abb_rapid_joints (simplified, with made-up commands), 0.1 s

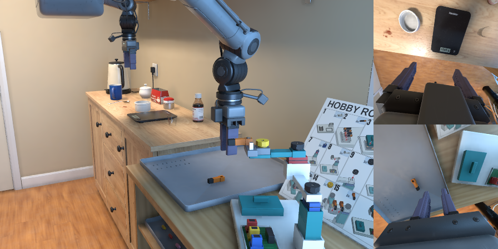R joints 32 75 -64 105 -62 -21 -59, 332 -437 141, 1 -1 -100, -16 -99 1, 29. L joints 5 91 -21 118 -75 -6 117, 320 473 283, 0 0 -100, 0 -100 0, 94. Torso joints 742. Base. Camera -132 -1178 441, 40 88 -26, 91 -42 0
T_ROB_R: MoveAbsJ [32.2,75.4,-64.4,105.4,-62.2,-20.6,-59.1], v10, fine, tool0;
T_ROB_R: g_MoveTo 29.4;
T_ROB_L: MoveAbsJ [4.8,91.3,-20.7,118.4,-75.4,-6.3,117.3], v10, fine, tool0;
T_ROB_L: g_MoveTo 94.0;
Set_torso [741.7];
Set_base [0.0,0.0,0.0];

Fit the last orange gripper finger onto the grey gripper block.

T_ROB_R: MoveAbsJ [31.8,67.3,-66.1,100.5,-61.2,-24.9,-63.3], v400, fine, tool0;
T_ROB_L: MoveAbsJ [4.8,91.4,-20.8,118.4,-75.2,-6.2,117.3], v10, fine, tool0;
